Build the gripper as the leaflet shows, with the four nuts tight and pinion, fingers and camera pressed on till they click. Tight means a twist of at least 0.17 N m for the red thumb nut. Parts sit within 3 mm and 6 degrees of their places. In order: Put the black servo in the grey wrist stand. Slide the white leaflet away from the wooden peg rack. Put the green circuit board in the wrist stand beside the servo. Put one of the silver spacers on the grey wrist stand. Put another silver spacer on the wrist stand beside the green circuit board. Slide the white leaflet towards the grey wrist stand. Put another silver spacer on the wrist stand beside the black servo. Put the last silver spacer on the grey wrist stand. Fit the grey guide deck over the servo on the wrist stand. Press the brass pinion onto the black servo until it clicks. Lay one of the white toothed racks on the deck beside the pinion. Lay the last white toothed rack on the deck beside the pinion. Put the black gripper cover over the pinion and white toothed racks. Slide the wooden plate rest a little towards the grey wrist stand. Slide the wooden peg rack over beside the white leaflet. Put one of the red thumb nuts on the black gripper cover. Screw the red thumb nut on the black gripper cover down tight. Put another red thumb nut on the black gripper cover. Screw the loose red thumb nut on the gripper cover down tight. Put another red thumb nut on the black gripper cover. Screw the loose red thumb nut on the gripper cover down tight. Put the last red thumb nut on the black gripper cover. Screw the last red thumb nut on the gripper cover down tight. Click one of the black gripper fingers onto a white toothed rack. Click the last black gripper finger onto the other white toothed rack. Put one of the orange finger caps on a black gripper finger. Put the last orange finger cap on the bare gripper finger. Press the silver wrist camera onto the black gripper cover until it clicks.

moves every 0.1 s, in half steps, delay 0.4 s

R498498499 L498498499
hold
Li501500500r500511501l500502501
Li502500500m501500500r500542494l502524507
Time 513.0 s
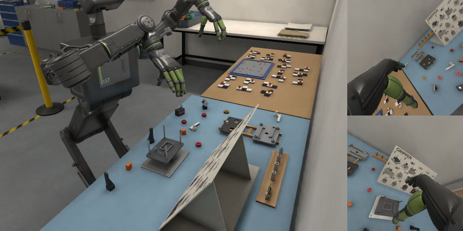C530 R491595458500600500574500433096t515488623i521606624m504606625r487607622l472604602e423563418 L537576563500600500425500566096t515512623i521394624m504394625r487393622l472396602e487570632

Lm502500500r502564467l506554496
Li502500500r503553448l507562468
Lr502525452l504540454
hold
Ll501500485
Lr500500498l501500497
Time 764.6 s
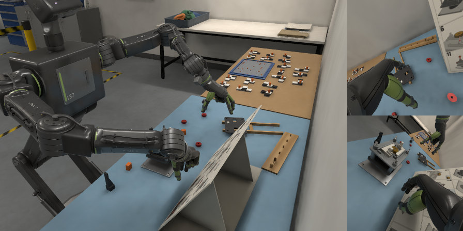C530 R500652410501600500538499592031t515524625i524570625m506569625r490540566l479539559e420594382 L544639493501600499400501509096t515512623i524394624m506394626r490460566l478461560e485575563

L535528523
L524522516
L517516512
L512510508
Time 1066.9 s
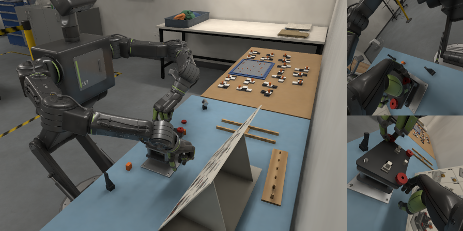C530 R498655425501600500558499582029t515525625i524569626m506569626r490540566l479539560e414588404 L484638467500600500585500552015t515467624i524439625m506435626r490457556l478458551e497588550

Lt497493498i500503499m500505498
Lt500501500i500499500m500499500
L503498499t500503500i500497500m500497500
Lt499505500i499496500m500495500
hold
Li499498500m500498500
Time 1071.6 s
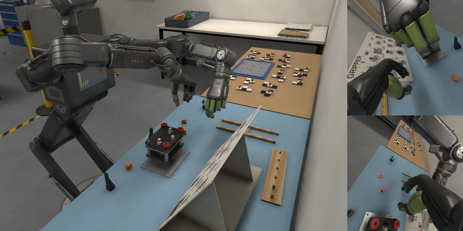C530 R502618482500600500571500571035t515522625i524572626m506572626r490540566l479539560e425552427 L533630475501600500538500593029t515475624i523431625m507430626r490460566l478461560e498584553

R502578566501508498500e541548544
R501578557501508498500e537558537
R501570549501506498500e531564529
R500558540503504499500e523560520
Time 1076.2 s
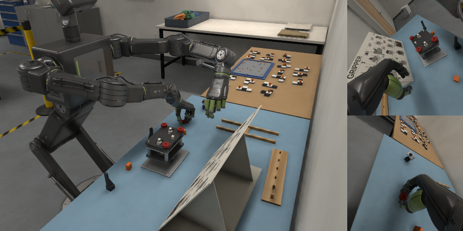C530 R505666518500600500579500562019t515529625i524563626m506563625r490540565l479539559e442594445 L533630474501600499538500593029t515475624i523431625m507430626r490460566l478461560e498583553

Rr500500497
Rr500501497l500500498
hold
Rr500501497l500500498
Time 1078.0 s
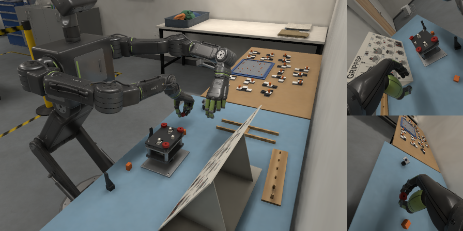C530 R502650511501600500573500568017t515530624i524562626m506562626r490543556l478542551e438594434 L533630474501600499538500593029t515475624i523431625m507430626r490460566l478461560e498583553

R455460404502474501500
R453466401500474500500e442496438
R453470403499474502500
R453472403499474502500
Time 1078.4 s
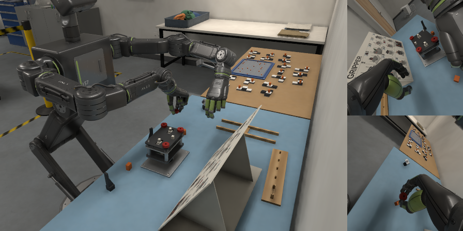C530 R493637492501600500557499582017t515530624i524563626m506562626r490543556l478542551e428591417 L533630474501600499538500593029t515475624i523431625m507430626r490460566l478461560e498583553

R453478401499472502500
R453480401499470502500
R455486404499472502500e457498472
R461494412499478502500e461500477
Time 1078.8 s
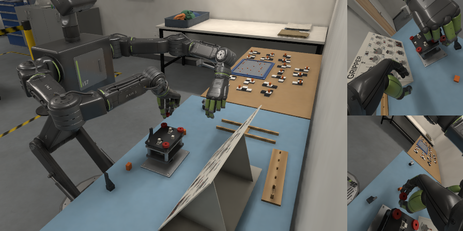C530 R484631471501600500540499592017t515530624i524562626m506562626r490543556l478542551e415591405 L533630474501600499538500593029t515475624i523431625m507430626r490460566l478461560e498583553

R465502424499482502500e466506483
R473514445499488502500e474508488 Le500506494
R480524462499494502500e482512492
R490524480499496502500e490512497
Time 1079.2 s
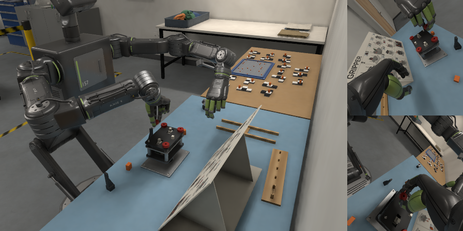C530 R475628450502600500521500598017t515530624i524562626m506562626r490543556l478542551e404592397 L533630474501600500538500593029t515475624i523431625m507430626r490460566l478461560e498583553

R496518492
R498514499
R497506501
hold
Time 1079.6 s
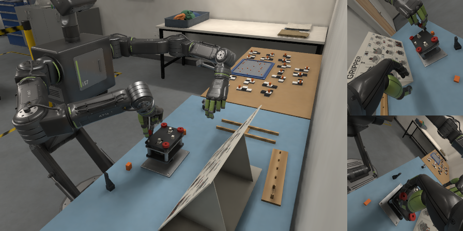C530 R470632440501600500515499599017t515530624i524562626m506562626r490543556l478542551e399594395 L533630474501600500538500593029t515475624i523431625m507430626r490460566l478461560e498583553

hold
hold
R499498502
hold
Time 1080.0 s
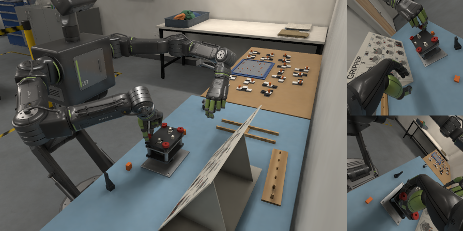C530 R470634440501600500514500599017t515530624i524562626m506562626r490543556l478542551e399595395 L533630474501600500538500593029t515475624i523431625m507430626r490460566l478461560e498583553

R501500504
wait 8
L499498504
hold
hold
hold
R498500499
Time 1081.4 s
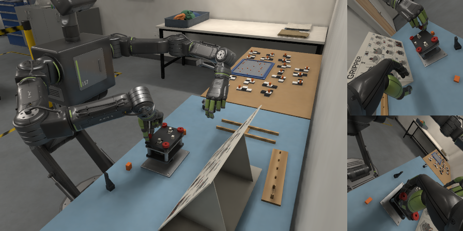C530 R471634441501600500514500599017t515530624i524562626m506562626r490543556l478542551e400595395 L533630474501600500538500593029t515475624i523431625m507430626r490460566l478461560e498583553

R498504499
R498506499
R498504499
R497502501
R499504502
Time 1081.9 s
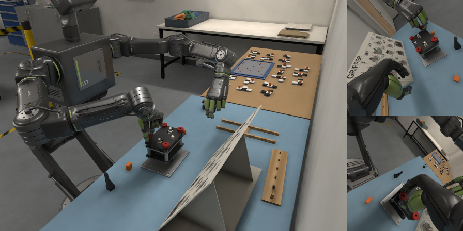C530 R471635440501600500514500599017t515530624i524562626m506562626r490543556l478542551e400595395 L533630474501600500538500593029t515475624i523431625m507430626r490460566l478461560e498583553

hold
hold
hold
hold
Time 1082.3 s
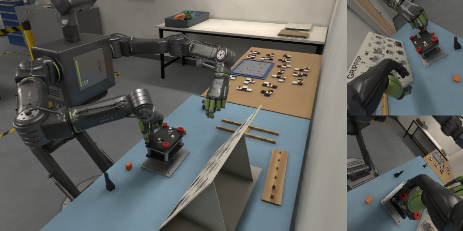C530 R471636440500600500514500599017t515530624i524563626m506563626r490543556l478542551e399596395 L533630474501600500538500593029t515475624i523431625m507430626r490460566l478461560e498583553

hold
hold
hold
R497498501
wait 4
R496498499
hold
hold
hold
R497498501500524500500
R497498503500550500500
R496498501500572500500t501511497e446490479
R496498501500588500500
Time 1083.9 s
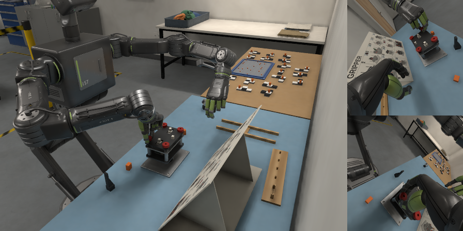C530 R471637440501600500514500599017t515530624i524563626m506563626r490543556l478542551e399596395 L533630474501600500538500593029t515475624i523431625m507430626r490460566l478461560e498583553

R495498503500592500500
R497498503500586500500
R497498503500582500500
R497498503498584499500t503512498m500492497
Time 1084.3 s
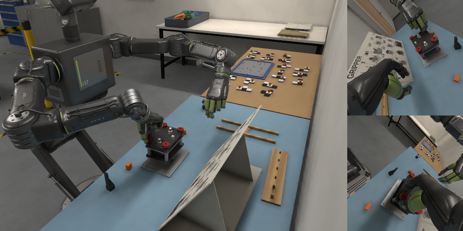C530 R470637440500600500554500584018t515530624i524562626m506563626r490543556l478542551e389594391 L533630474501600500538500593029t515475624i523431625m507430626r490460566l478461560e498583553

R497498503498588499500
R497498503500592500500
R497498503500596500500
R497498503500600500500
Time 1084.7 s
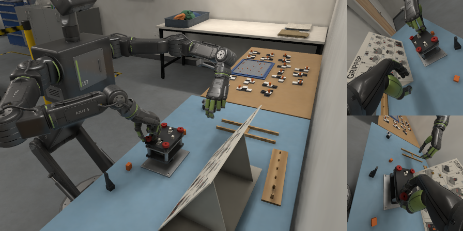C530 R470637441500600500594500535017t514530624i524562625m506563626r490543556l478542551e384592390 L533630474501600500538500593029t515475624i523431625m507430626r490460566l478461560e498583553

R499498504499602502500t504511497e593502538
R498498506499602502500e598490548
R498498506497602501500e595462553 Le500502494
R498498506497604503500e587434557 Le500500492
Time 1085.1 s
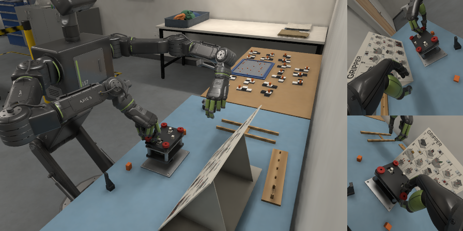C530 R470637441501600501594499466017t514530625i524562626m507564626r490543556l478542551e396593394 L533630474501600500538500593029t515475624i523431625m507430626r490460566l478461560e498583553

R499498504499602504500e577426562
R499498504499586504500e555434553
R497496503497564501500e537446543
R497496503499536502500e521466527
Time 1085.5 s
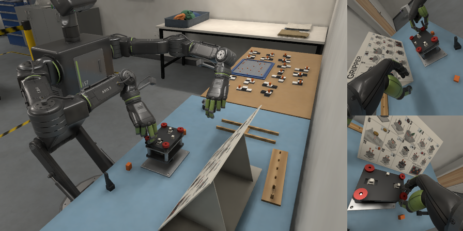C530 R470637441502600501543501410017t515531625i524562626m507564626r490543556l478542551e415585404 L533630474501600500538500592029t515475624i523431625m507430626r490460566l478461560e498584553

R497496503499514502500
hold
hold
Rt502509497i498494498m499493497
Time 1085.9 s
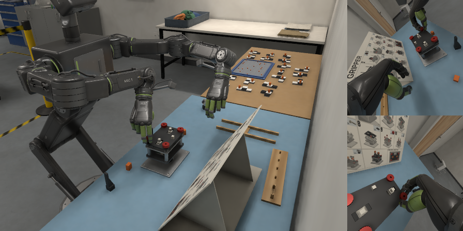C530 R471637441501600500487500401017t515531625i525563626m507564626r490543556l478542551e423574413 L533630474501600500538500593029t515475624i523431625m507430626r490460566l478461560e498584553

Rt501503499i499498499m500497499
Rt500499500i500501500m500501500e503490505
Rt500497500i500503500m500503500
Rt500495500i500504500m500505500
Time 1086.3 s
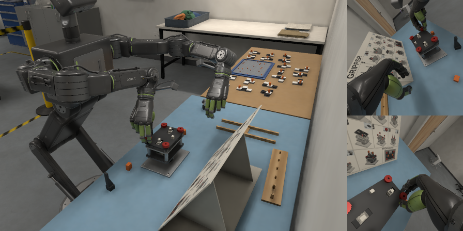C530 R470637441501600500484500401017t516530625i525563626m507563626r490543556l478542551e423574413 L533630474501600500538500593029t515475624i523431625m507430626r490460566l478461560e498584553

Rt500494500i500505500m500505499r500499502l500499501
Rt500497500i499504499m500503499r500498506l501498505
Rt499499500i499502500r500498504l500498504
Rm500499500r500499507
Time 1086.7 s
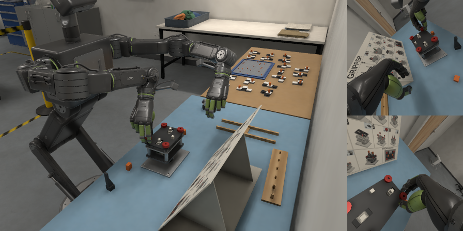C530 R470637441501600500484500401022t516528625i524566626m507566626r490543556l478542551e423572414 L533630474501600500538500593029t515475624i523431625m507430626r490460566l478461560e498584553

R498498499i500499500r500499505l501498503e499490502
R498496499500498500500r500499505e499482504
R498492499500480500500r500500502l501499503e491466501
R497492501500456500500r500500501e478460491
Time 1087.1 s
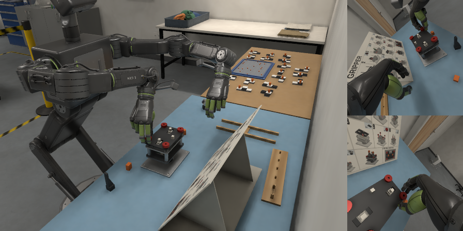C530 R470637441500600500484500401030t515524625i524570625m507570625r490541560l478540555e423572414 L533630474501600500538500593029t515475624i523431625m507430626r490460566l478461560e498584553

R496492499501430498500e462470475
R496494499500410500500l500501501e446484458
R496494499500400500500
R496496499500400500500l500501501
